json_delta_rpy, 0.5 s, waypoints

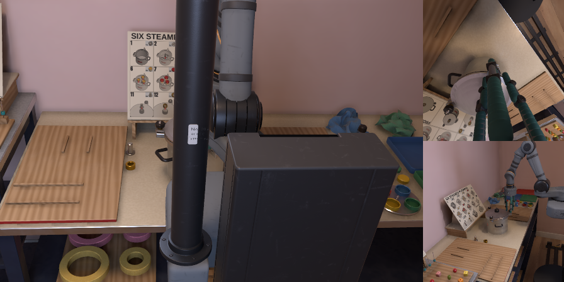R 453 43 184, 1 0 -100, -100 6 -1, 43. Base. Camera -600 219 864, 83 -12 -54, -11 -99 7

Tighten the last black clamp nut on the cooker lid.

{"arm": {"position": {"x": -0.2, "y": 0.1, "z": 0.0}, "rotation": {"roll": -0.2, "pitch": 0.0, "yaw": 34.7}}, "base": {"forward": 0.0, "left": -0.4, "turn_left": 0.0}}
